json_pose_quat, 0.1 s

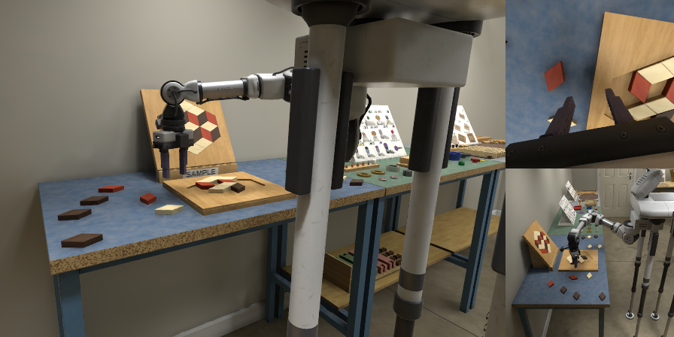R 671 164 78, 0 0 -100, 36 -93 0, 52. Base. Camera -232 492 300, 81 -54 -21, -55 -84 2
{"arm": {"position": [0.671, 0.164, 0.078], "rotation": [0.000, -0.983, -0.181, 0.000], "gripper": 0.052}, "base": [0.000, 0.000, 0.000]}

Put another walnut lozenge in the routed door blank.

{"arm": {"position": [0.664, 0.217, 0.078], "rotation": [0.000, -0.965, -0.262, 0.000]}}
